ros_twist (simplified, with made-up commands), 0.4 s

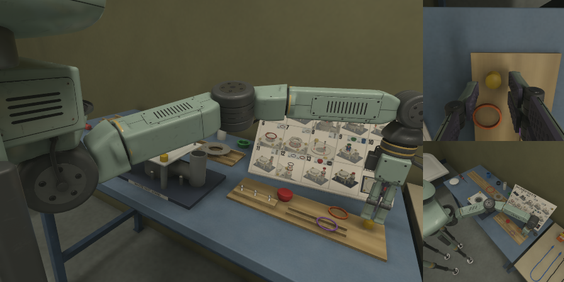R 670 -497 910, 0 1 -100, -100 0 0, 36. Base. Camera 40 -398 1252, 81 46 -37, 52 -85 7

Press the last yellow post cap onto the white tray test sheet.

twist: {linear: {x: -0.001, y: -0.002, z: -0.001}, angular: {x: 0.00, y: 0.00, z: 0.00}}
gripper: {position: 0.036}
cmd_vel: {linear: {x: 0.000, y: 0.000}, angular: {z: 0.000}}
